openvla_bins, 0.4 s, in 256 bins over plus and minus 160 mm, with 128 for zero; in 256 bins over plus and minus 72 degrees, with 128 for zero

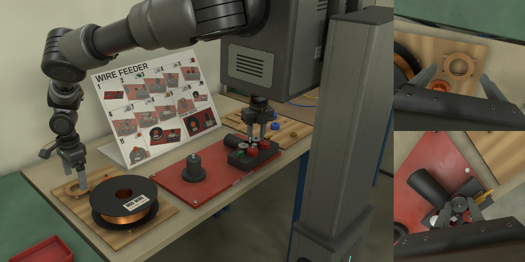R 221 26 1370, 1 89 46, 96 -14 24, 38. L -391 153 1181, 1 89 46, -66 -34 67, 102. Base. Camera 731, -1 -89 -46

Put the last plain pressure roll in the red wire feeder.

129 129 128 127 128 128 123 128 128 128 128 128 128 236 128 128 128
